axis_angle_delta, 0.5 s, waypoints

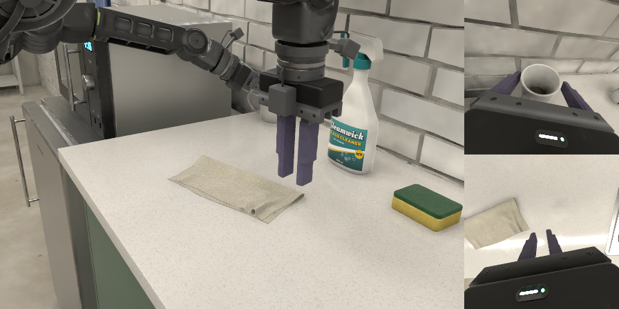R 582 -284 112, 3 1 -100, 17 -99 0, 25. L 893 167 70, 82 -27 -51, -32 -95 1, 100. Camera 180 -748 406, 49 77 -40, 85 -53 2

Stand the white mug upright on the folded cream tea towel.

right position: 0.0 0.0 0.0
left position: 0.3 0.1 -1.2; rotation: 0.00 -0.09 -1.00 4.0; gripper: 6.0
